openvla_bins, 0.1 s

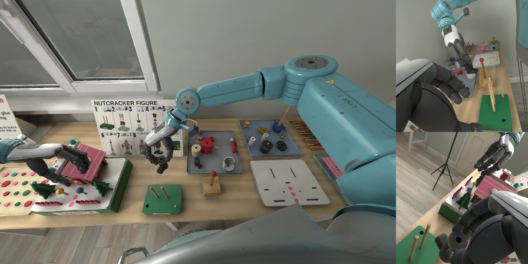R -122 93 449, 2 85 52, -99 8 -10, 22, tips 15 29 124, 24 65 125, 6 66 125. L -370 126 394, 45 78 42, -82 55 -15, 42, tips 15 -18 124, 24 -75 125, 6 -75 125. Base. Head -16 48. Camera 624, 0 -67 -74

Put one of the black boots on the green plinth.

119 139 119 128 115 114 18 128 128 128 128 128 128 128 128 128 128 128 128 128 128 128 110 128 128 128 128 128 128 128 128 128 128 128 128 128 128
